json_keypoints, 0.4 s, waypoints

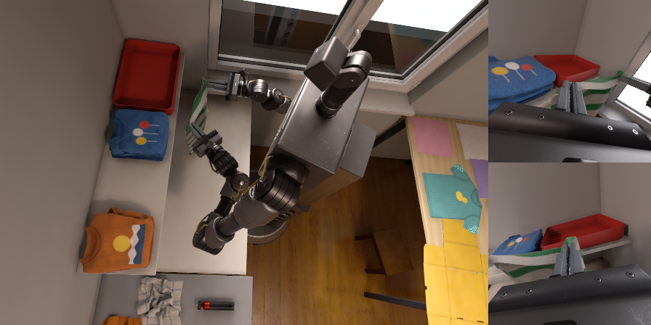R 470 -123 427, 95 29 -9, 30 -96 0, 4. L 438 88 427, 90 -42 -9, -42 -91 0, 4. Base. Camera 172 513 1434, 2 -36 -93, -89 -42 14
{"right": {"points": [356.2, -158.6, 437.2, 466.8, -111.5, 426.6, 474.0, -134.9, 426.6]}, "left": {"points": [329.9, 138.1, 437.2, 433.5, 77.2, 426.6, 443.5, 98.8, 426.6]}, "base": [0.0, 0.0, 0.000]}

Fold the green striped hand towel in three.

{"right": {"points": [356.1, -158.6, 437.0, 466.5, -110.9, 426.5, 474.1, -135.6, 426.5]}, "left": {"points": [329.9, 138.3, 436.8, 434.0, 78.8, 426.4, 442.5, 96.9, 426.4]}, "base": [0.1, 0.0, 0.000]}
